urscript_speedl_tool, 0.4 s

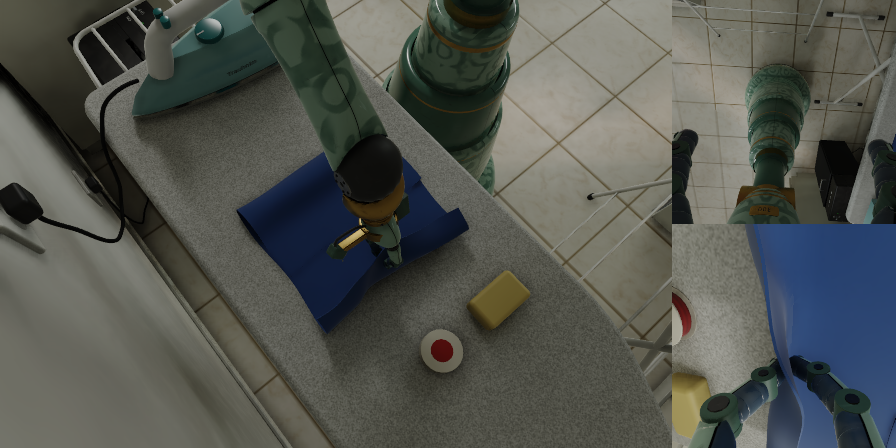R 66 605 179, 18 95 -27, -60 32 73, 0, tips 0 -2 98, 0 6 99. L 468 299 416, 0 100 0, -77 0 -63, 83, tips 0 50 96, 0 -49 97. Camera 1533, 1 94 35, 100 -1 0

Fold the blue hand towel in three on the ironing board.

speedl(in_tool([-0.003, 0.060, -0.011, 0.49, -0.08, 0.03]), a=5) # right
rq_move(255) # right
set_thumb([0.000, 0.000, 0.000]) # right
set_index([0.000, 0.000, 0.000]) # right
speedl(in_tool([0.000, 0.000, 0.000, 0.00, 0.00, 0.00]), a=5) # left
rq_move(0) # left
set_thumb([0.000, 0.000, 0.000]) # left
set_index([0.000, 0.000, 0.000]) # left
